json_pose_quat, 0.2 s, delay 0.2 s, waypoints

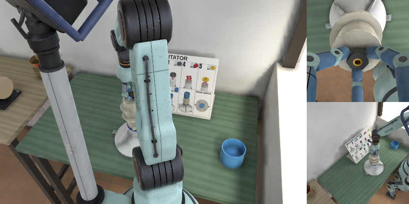R 314 212 283, 0 0 -100, -60 -80 0, 30, tips 0 -23 146, 19 11 146, -21 10 146. Base. Camera -386 -148 976, 67 26 -69, 30 -95 -7
{"arm": {"position": [0.314, 0.212, 0.283], "rotation": [0.000, -0.948, 0.318, 0.000], "gripper": 0.030, "thumb": [0.000, -0.023, 0.146], "index": [0.019, 0.011, 0.146], "middle": [-0.021, 0.010, 0.146]}, "base": [0.000, 0.000, 0.000]}

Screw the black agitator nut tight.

{"arm": {"position": [0.315, 0.212, 0.283], "rotation": [0.000, -0.949, 0.316, 0.000], "gripper": 0.047, "thumb": [0.000, -0.034, 0.146], "index": [0.029, 0.016, 0.146], "middle": [-0.030, 0.016, 0.146]}}
